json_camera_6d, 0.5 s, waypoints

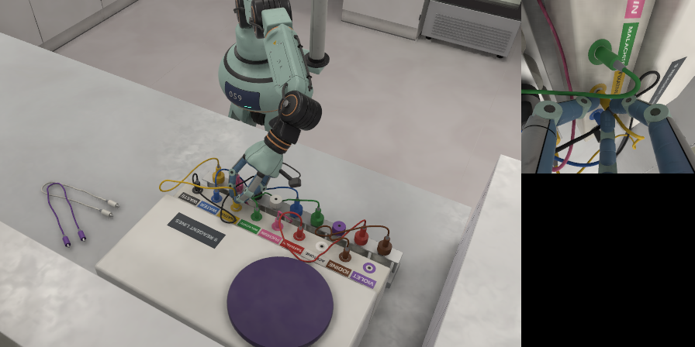R -54 54 1195, -56 77 31, -66 -19 -73, 11, tips 0 -20 146, 9 5 145, -9 4 145. Base. Camera 1027, 1 -71 -70
{"arm": {"position": [-0.054, 0.054, 1.195], "rotation": [0.500, 0.612, -0.613, -0.659, -0.191, -0.728], "gripper": 0.011, "thumb": [0.000, -0.020, 0.146], "index": [0.009, 0.005, 0.145], "middle": [-0.009, 0.004, 0.145]}, "base": [0.000, 0.000, 0.000]}

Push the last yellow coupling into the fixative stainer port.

{"arm": {"position": [-0.054, 0.062, 1.203], "rotation": [0.499, 0.615, -0.610, -0.662, -0.184, -0.727], "gripper": 0.000, "thumb": [0.000, -0.020, 0.146], "index": [0.000, 0.001, 0.140], "middle": [-0.001, 0.002, 0.141]}, "base": [0.000, 0.000, 0.000]}
